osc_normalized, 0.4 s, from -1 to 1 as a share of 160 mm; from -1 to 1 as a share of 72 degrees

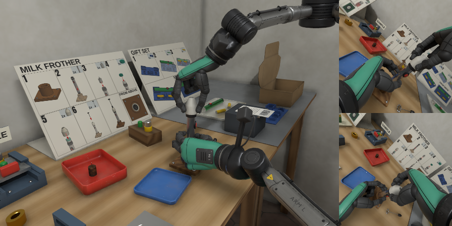R 529 32 170, 1 0 -100, 97 24 1, 23, tips 14 27 125, 24 63 125, 7 67 125, -10 43 56, -22 42 51. L 527 36 88, 63 -76 -18, -77 -64 0, 21, tips 15 -29 125, 24 -65 125, 6 -64 125, -10 -40 66, -22 -39 59. Base. Camera 196 570 383, 56 -75 -34, -81 -59 -2

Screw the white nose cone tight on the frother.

[0.000, 0.004, 0.000, -0.003, 0.007, -0.005, 0.83, 0.000, 0.000, 0.000, 0.000, 0.000, 0.000, 0.000, 0.000, 0.000, 0.000, 0.000, 0.000, 0.000, 0.000, 0.000, 0.000, 0.000, 0.000, 0.000, 0.000, 0.000, 0.92, 0.006, -0.063, -0.022, -0.005, 0.021, -0.011, 0.002, 0.022, -0.014, 0.000, 0.001, -0.012, 0.005, 0.000, -0.013, 0.000, 0.000, 0.000]
